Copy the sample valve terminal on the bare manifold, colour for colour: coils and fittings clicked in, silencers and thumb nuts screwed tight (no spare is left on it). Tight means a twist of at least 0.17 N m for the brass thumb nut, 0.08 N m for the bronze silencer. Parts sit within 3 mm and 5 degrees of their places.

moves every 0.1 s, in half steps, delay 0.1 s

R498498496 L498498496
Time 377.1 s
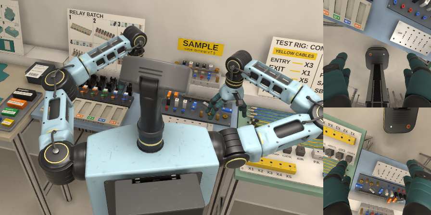C541 R567686457500600500401500487112t519434631i519566631m481566631r481434631e619643402 L480683485501600500599499514112t519566631i519434631m481434631r481566631e422648439

L489498489
L475498477e469486490
L456498461e441478478
L437500446e420474467
L420498433e405486458
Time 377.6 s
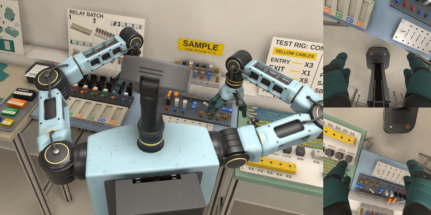C541 R567686457500600500401500487112t519434631i519566631m481566631r481434631e619642402 L476683482501600500599499514112t519566631i519434631m481434631r481566631e417646437

L409498423e399496448
R500500498 L403498416
L403500412
L402500410
L405500412
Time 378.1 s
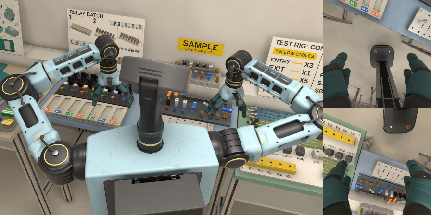C541 R567686457500600500401500486112t519434631i519566631m481566631r481434631e619643402 L456683465501600501599499514112t519566631i519434631m481434631r481566631e396645426

L409500417
L415498425
L430498436
L447498451
L466498468
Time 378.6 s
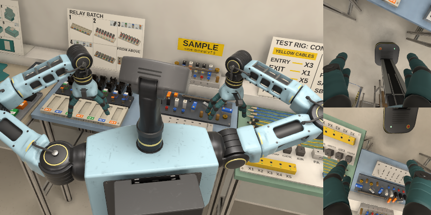C541 R567686457500600500401500486112t519434631i519566631m481566631r481434631e619643402 L438683449501600501599499514112t519566631i519434631m481434631r481566631e379649408

L483498483
hold
hold
hold
hold
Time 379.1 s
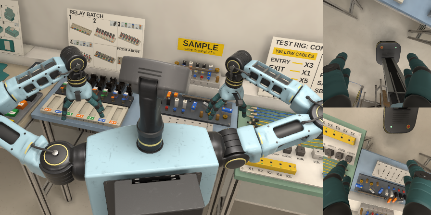C541 R567686457500600500401500487112t519434631i519566631m481566631r481434631e619643402 L435683446501600500599499514112t519566631i519434631m481434631r481566631e376650403

hold
hold
L498498496
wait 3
R500496496 L500498496
R500488496e500486500 L500488496e500486498
R500472498e500470500 L500472498e500468498
R500454498e498452500 L500454498e500454500
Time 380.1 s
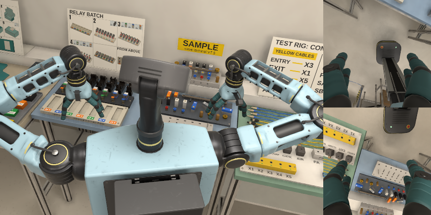C541 R567685456500600500401500487112t519434631i519566631m481566631r481434631e619642402 L435681446501600500599499514112t519566631i519434631m481434631r481566631e376650403

R500440498e498442500 L500440498e502448502
R500440496e498442500 L500440496e502448502
R500444496e498446500 L500446498e500448502
R500450496e500448500 L500450498e500450500
R500458498e502454502 L500458498e498454500
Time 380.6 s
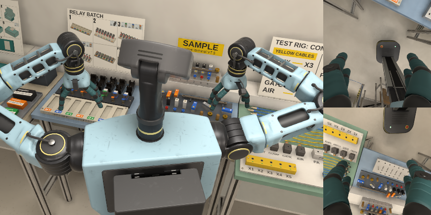C541 R567673456500600500401500486112t519434631i519566631m481566631r481434631e618631401 L435670446501600500599499514112t519566631i519434631m481434631r481566631e376639403

R500474498 Le498466498
hold
hold
hold
hold
B505504499
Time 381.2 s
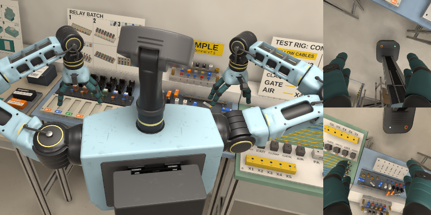C541 R567669457500600500401500487112t519434631i519566631m481566631r481434631e619625402 L435666446501600500599499514112t519566631i519434631m481434631r481566631e376632403

B514511499
B525520498
B535528496
L487504509 B543534495
B547538495
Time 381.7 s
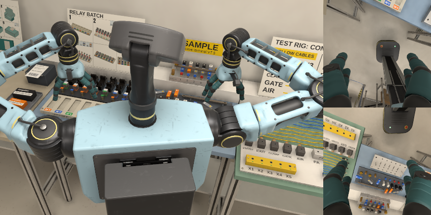C541 R560669463500600500401500487112t519434631i519566631m481566631r481434631e610625409 L428665454500600500599500513112t519566631i519434631m481434631r481566631e367632412

B549539495
B548538495
B544534496
B537529496
B528522497
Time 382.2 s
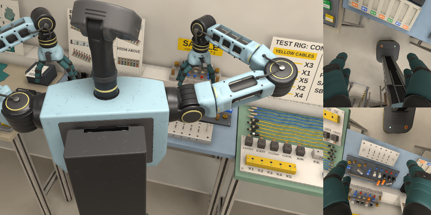C541 R537669486500600500401500489112t519434631i519566631m481566631r481434631e588626429 L405666479501600500599499511112t519566631i519434631m481434631r481566631e345632437

B517514498
B507506500
hold
hold
hold
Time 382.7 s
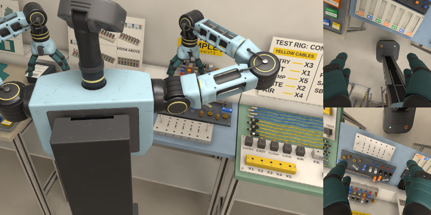C541 R530669493501600500401501489112t519434631i519566631m481566631r481434631e581626436 L398665486501600500599499511112t519566631i519434631m481434631r481566631e338632445

hold
hold
hold
hold
hold
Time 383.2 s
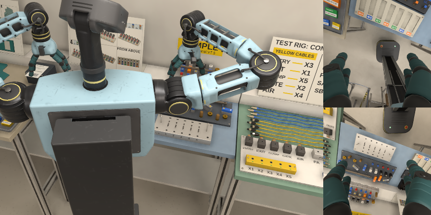C541 R530669493500600500401500490112t519434631i519566631m481566631r481434631e581625436 L398666487501600499599499511112t519566631i519434631m481434631r481566631e338632445

hold
hold
hold
hold
R500500498
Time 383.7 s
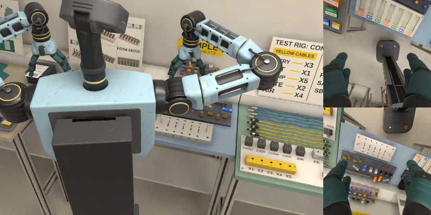C541 R530669493500600500401500490112t519434631i519566631m481566631r481434631e581625436 L399665486501600500599499511112t519566631i519434631m481434631r481566631e338632445

R500504504500496506500
R501512516501490514500e506518500
R502522532503484524500e508532500
R503534548508476532500e510544499
R500548560512468539500e508558508
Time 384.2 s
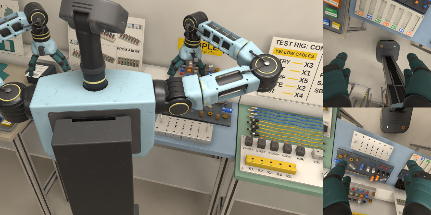C541 R530671495493600500401493485112t519434631i519566631m481566631r481434631e581628436 L398665486501600500599499511112t519566631i519434631m481434631r481566631e338632445

R494564572517460543500e509572515
R487578581523454543500
R477592590530448538500e494582538 Le502500502
R465604590536444532500e487578549
R453610589540440526500e479566557
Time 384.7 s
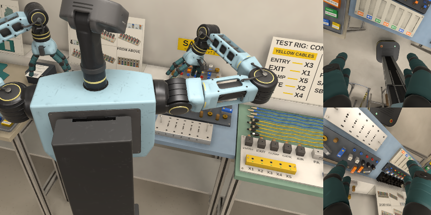C541 R528685512462592505417468454112t519434631i519566631m481566631r481434631e582644441 L399665486501600500599499511112t519566631i519434631m481434631r481566631e338632445

R445612581543438515500e472554566
R442610574544438505500e468540568
R444602563544442497500e466530566
R451590553542446491500e467520558
R462572542535454490500e469510552
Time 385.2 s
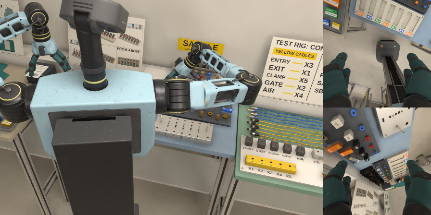C541 R517709530448585509452479415112t519434631i519566631m481566631r481434631e576656454 L399665486501600500599499511112t519566631i519434631m481434631r481566631e338632445

R474556532529462488500e474504542
R483536521521474491500e482500529
R491520511514486493500
hold
hold
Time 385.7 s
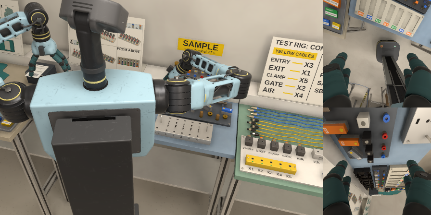C541 R511720537451586512475499403112t519434631i519566631m481566631r481434631e572657463 L399665486501600500599499511112t519566631i519434631m481434631r481566631e338632445

hold
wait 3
R500498496
hold
hold
R498498498
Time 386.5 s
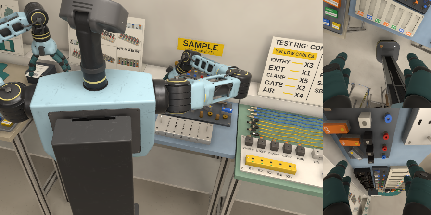C541 R511721537451587512476500403112t519434631i519566631m481566631r481434631e572657462 L399665486501600500599499511112t519566631i519434631m481434631r481566631e338632445

hold
hold
R498494500t500503501i500496501m500496501r500504501
R494490502t500510503i500484504m500484504r500516504
R487494511t500510500i500490500m500490500r500510500
R477502519500498500500t500509499i500491499m500491499r500509499
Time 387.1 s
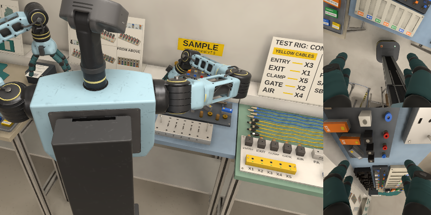C541 R510720537451587512476500403102t519440633i519558633m481558633r481442633e571657463 L399665486501600500599499511112t519566631i519434631m481434631r481566631e338632445

R468522532t500506498i500495498m500495498r500505498
R464542536t500509499i500492499m500493499r500507499
R472558530t500511499i500491499m500491499r500509499
R481564517t500511499i500490499m500490499r500510499
R492554504t500512500i500489500m500489500r500511500
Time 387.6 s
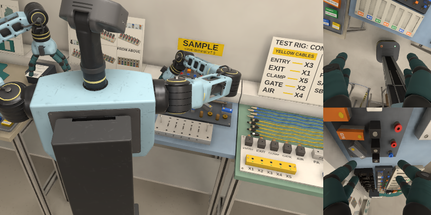C541 R504727544451586511477499403076t519455631i519546631m481547631r481453631e565661470 L398666486501600500599499511112t519566631i519434631m481434631r481566631e338632445

R498538498t500513500i500488500m500488500r500512500
R500520496t500512500i500488500m500488500r500512500
Rt500512500i500488500m500488500r500512500
Rt500505500i500489500m500488500r500512500
Rt500504500i500495500m500495500r500505500
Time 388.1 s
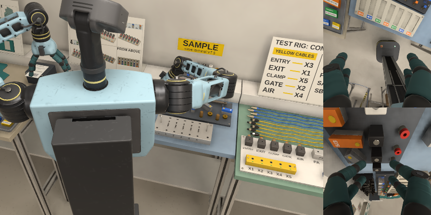C541 R503734544451587512476500403041t519473631i519530631m481530631r481470631e562664471 L399665486501600500599499511112t519566631i519434631m481434631r481566631e338632445

Rt500501500i500497499m500497499r500503499
R500500498t500508498i500489497m500490497r500510497
R500506498t500503500i500494499m500494499r500506499
R500512498t500508498i500486496m500486496r500514496
R500516498t500497501i500503501m500503501r500497501
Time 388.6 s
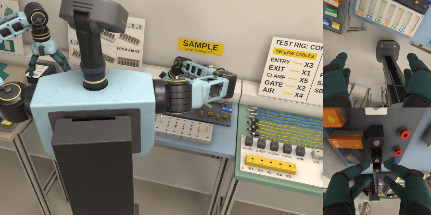C541 R503735545451587512476500403025t519479630i519520630m481520630r481480630e562665471 L399665486501600500599499511112t519566631i519434631m481434631r481566631e338632445

R498516498t500497501
R498512498i500508502
R500508498
Ri500502501
hold
